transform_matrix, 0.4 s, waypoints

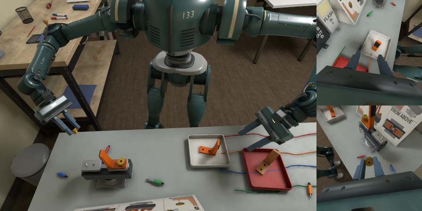R 518 -284 959, 28 65 -71, 96 -20 20, 23. L 405 326 933, 31 -63 -72, -90 -43 -1, 50. Base. Camera 780 153 1502, -61 -22 -76, -27 96 -7
right matrix: 0.011 0.961 0.277 0.518 0.734 -0.196 0.650 -0.284 0.679 0.197 -0.708 0.959; gripper: 0.023
left matrix: 0.307 -0.901 0.307 0.405 -0.646 -0.434 -0.628 0.326 0.699 -0.006 -0.715 0.933; gripper: 0.050
base: 0.000 0.000 0.000

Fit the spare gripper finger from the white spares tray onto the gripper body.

right matrix: 0.011 0.961 0.277 0.518 0.734 -0.196 0.651 -0.284 0.679 0.196 -0.707 0.959; gripper: 0.000
left matrix: -0.006 -1.000 -0.001 0.412 -0.714 0.005 -0.700 0.265 0.700 -0.003 -0.714 0.935
